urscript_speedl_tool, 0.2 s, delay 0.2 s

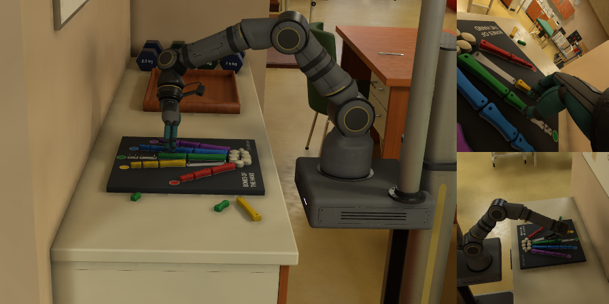R -118 609 1640, 0 100 -6, -2 -6 -100, 23, tips 12 21 104, 17 57 105, 3 57 105. Base. Camera 658, 1 35 94, 100 -4 0

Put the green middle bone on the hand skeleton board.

speedl(in_tool([0.000, 0.000, 0.000, 0.00, 0.00, 0.00]), a=5)
rq_move(180)
set_thumb([0.000, 0.000, 0.000])
set_index([0.000, 0.000, 0.000])
set_middle([0.000, 0.000, 0.000])
set_base([0.000, 0.000, 0.00])
